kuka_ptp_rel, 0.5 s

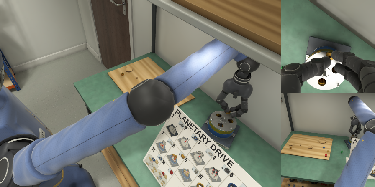R joints 132 24 -141 61 -84 47 168, 927 -400 116, 0 0 -100, 56 -83 0, 3, tips 0 -5 173, 15 16 176, -15 25 178. Torso joints 340. Base. Camera 293 -747 844, 34 62 -71, 87 -49 -2

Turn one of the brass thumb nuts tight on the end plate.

PTP_REL {A1 0.42, A2 -0.30, A3 -1.28, A4 0.33, A5 1.13, A6 0.99, A7 -9.47}
GRIP(20.8)
SET_thumb({thumb_x 0.0, thumb_y -25.8, thumb_z 6.3})
SET_index({index_x 0.0, index_y 17.2, index_z 4.3})
SET_middle({middle_x 0.0, middle_y 6.5, middle_z 0.0})
